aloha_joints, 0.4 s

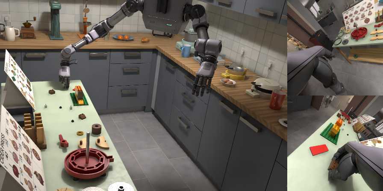R joints -7 49 65 94 -52 -78, 337 -564 858, 0 0 -100, 80 60 0, 29, tips 15 24 125, 22 68 126, 5 68 126, -11 40 66, -27 38 60. L joints 31 27 97 27 -90 3, 593 425 1179, 0 0 -100, -100 0 0, 96, tips 15 12 123, 26 -105 124, 5 -106 125, -16 -106 122, -40 -102 103. Torso joints 794. Base. Camera 2008 699 1730, -85 -34 -40, -41 91 10
[0.533, 0.476, 1.692, 0.472, -1.567, 0.055, 1.00, 0.015, 0.012, 0.123, 0.026, -0.105, 0.124, 0.005, -0.106, 0.125, -0.016, -0.106, 0.122, -0.040, -0.102, 0.103, -0.131, 0.849, 1.140, 1.638, -0.902, -1.359, 0.30, 0.015, 0.024, 0.125, 0.022, 0.068, 0.126, 0.005, 0.068, 0.126, -0.011, 0.040, 0.066, -0.027, 0.038, 0.060, 0.794, 0.000, 0.000, 0.000]

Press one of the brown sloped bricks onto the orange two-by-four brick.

[0.533, 0.475, 1.692, 0.472, -1.567, 0.056, 1.00, 0.015, 0.012, 0.123, 0.026, -0.105, 0.124, 0.005, -0.106, 0.125, -0.016, -0.106, 0.122, -0.040, -0.102, 0.103, -0.141, 0.857, 1.155, 1.642, -0.896, -1.339, 0.11, 0.020, 0.066, 0.106, 0.020, 0.047, 0.118, 0.005, 0.048, 0.117, -0.011, 0.040, 0.063, -0.027, 0.038, 0.057, 0.794, 0.000, 0.000, 0.000]
